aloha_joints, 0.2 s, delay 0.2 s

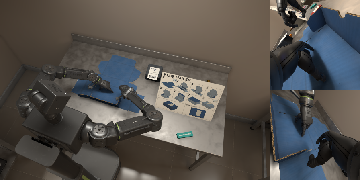R joints 71 50 -100 106 52 -33 31, 501 -125 86, 1 5 -100, 74 67 4, 26, tips 13 12 91, 13 65 92, 5 36 61, -8 34 54, -18 33 47. L joints 70 24 -107 73 108 -29 -46, 514 19 10, 1 -1 -100, -19 98 -1, 63, tips 11 13 102, 13 -89 104, 5 -36 62, -9 -33 56, -18 -33 50. Torso joints 781. Base. Camera -162 -494 1444, 46 19 -87, 37 -93 0
[1.220, 0.416, -1.873, 1.278, 1.883, -0.509, -0.807, 0.78, 0.011, 0.013, 0.102, 0.013, -0.089, 0.104, 0.005, -0.036, 0.062, -0.009, -0.033, 0.056, -0.018, -0.033, 0.050, 1.236, 0.878, -1.738, 1.844, 0.911, -0.582, 0.533, 0.32, 0.013, 0.012, 0.091, 0.013, 0.065, 0.092, 0.005, 0.036, 0.061, -0.008, 0.034, 0.054, -0.018, 0.033, 0.047, 0.781, 0.000, 0.000, 0.000]

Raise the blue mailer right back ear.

[1.187, 0.406, -1.866, 1.246, 1.893, -0.504, -0.838, 0.59, 0.017, 0.004, 0.104, 0.014, -0.075, 0.107, 0.005, -0.036, 0.062, -0.009, -0.034, 0.056, -0.018, -0.033, 0.051, 1.209, 0.720, -1.628, 1.252, 1.971, -0.629, -0.820, 0.32, 0.014, 0.013, 0.091, 0.013, 0.066, 0.092, 0.005, 0.036, 0.062, -0.008, 0.034, 0.055, -0.018, 0.033, 0.048, 0.781, 0.000, 0.000, 0.000]
